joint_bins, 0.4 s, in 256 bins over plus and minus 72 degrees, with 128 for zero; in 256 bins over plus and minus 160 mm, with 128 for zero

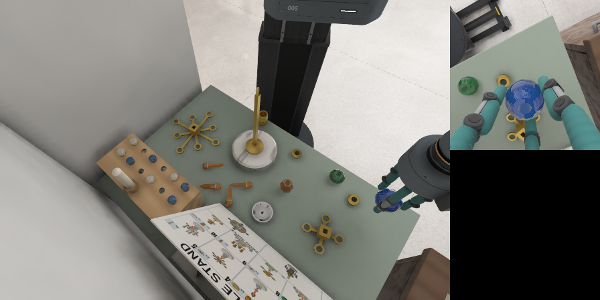R joints -60 43 58 91 -9 35 21, 534 259 120, 1 1 -100, 23 97 1, 53. Torso joints 878. Base. Camera 792 -33 706, -48 -17 -86, -21 97 -7

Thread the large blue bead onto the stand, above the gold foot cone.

131 137 104 151 127 129 107 93 128 128 128 128
